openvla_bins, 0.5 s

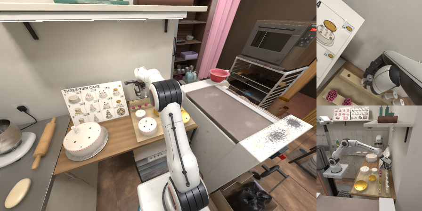R -180 -99 974, 0 75 67, -35 -62 70, 7, tips 21 48 177, 34 77 178, 9 76 179, -14 57 94, -30 56 84. Base. Camera 1599, 0 -75 -66

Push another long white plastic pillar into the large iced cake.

128 128 128 128 128 128 0 129 133 126 127 126 127 127 127 127 128 128 123 129 129 123 128 128 128
